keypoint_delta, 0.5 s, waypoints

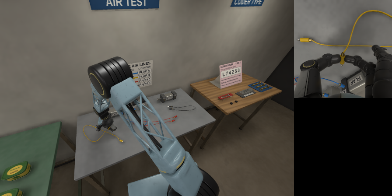R -329 843 569, -4 99 10, -92 -8 39, 7, tips 0 -17 158, 30 94 176, 0 13 160, -30 95 176. Base. Camera 915, 0 65 76, 100 0 0

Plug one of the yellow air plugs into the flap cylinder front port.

R479517570477500505488500475t500507496i500500500m500487493r500500500
